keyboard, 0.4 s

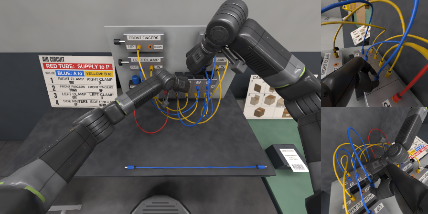R 169 284 463, 47 57 67, -77 64 0, 2, tips 14 34 124, 17 59 126, 7 45 63, -10 43 56, -22 42 50. L 99 479 562, -9 69 72, -99 -14 2, 2, tips 13 -34 124, 17 -58 126, 7 -45 63, -10 -43 55, -22 -42 50. Base. Head 0 48. Camera 619, 0 75 67, 100 0 0

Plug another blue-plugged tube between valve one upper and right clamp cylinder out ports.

R> x2 L> w2 x2 thumb 1 -6 -4 index 1 6 -4
